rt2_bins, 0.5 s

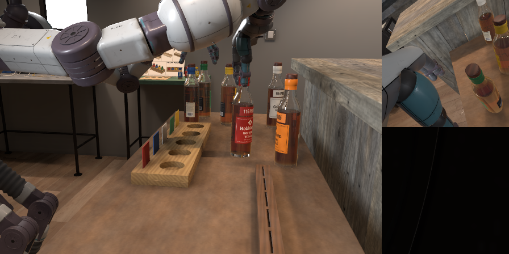R 899 -282 223, 0 0 -100, -8 100 0, 17, tips 22 38 153, 30 76 154, 6 76 155. L 782 287 237, 0 0 -100, -100 0 0, 119, tips 21 14 152, 30 -130 154, 6 -130 154. Camera 765 -1247 335, -1 97 -25, 100 1 0

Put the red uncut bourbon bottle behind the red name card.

0 123 123 147 128 129 108 251 129 132 125 128 125 126 128 127 127 128 128 128 128 128 128 0 128 128 128 128 128 128 128 128 128
